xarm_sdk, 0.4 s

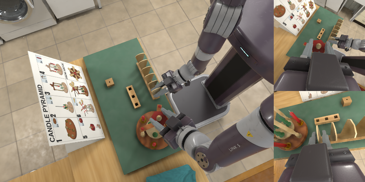R 439 1 85, 80 -1 -60, -2 -100 -1, 21. L 508 153 297, 24 -72 -65, -95 -32 0, 43. Camera 610 260 932, -10 -33 -94, -92 39 -4
right.set_servo_cartesian([438.9, 0.9, 85.1, -179.5, -53.1, -1.6])
right.set_gripper_position(194)
left.set_servo_cartesian([508.2, 152.8, 297.4, 179.8, -49.8, -71.1])
left.set_gripper_position(386)

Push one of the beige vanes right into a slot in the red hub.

right.set_servo_cartesian([439.6, 0.7, 84.3, -179.4, -53.1, -1.7])
right.set_gripper_position(5)
left.set_servo_cartesian([507.5, 152.5, 297.4, 179.7, -49.8, -71.1])
left.set_gripper_position(25)
